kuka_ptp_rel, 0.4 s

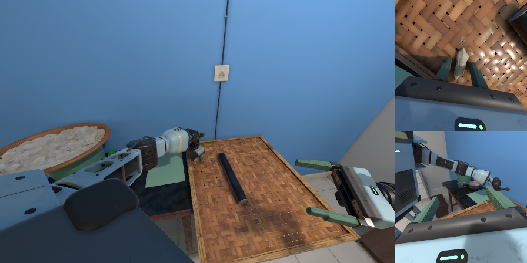R joints 64 23 -28 92 -58 82 -70, 465 -48 372, -32 95 -7, 93 32 20, 110. L joints 84 32 -75 35 -99 57 -15, 665 413 36, 27 -7 -96, -25 -97 0, 44. Torso joints 458. Camera 154 52 654, 67 49 -55, 59 -81 0

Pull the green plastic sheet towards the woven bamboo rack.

R: PTP_REL {A1 -0.04, A2 0.02, A3 -0.01, A4 0.16, A5 -0.03, A6 -0.08, A7 0.08}
L: PTP_REL {A1 0.67, A2 4.67, A3 -0.55, A4 8.66, A5 -1.06, A6 1.77, A7 4.67}
L: GRIP(44.1)
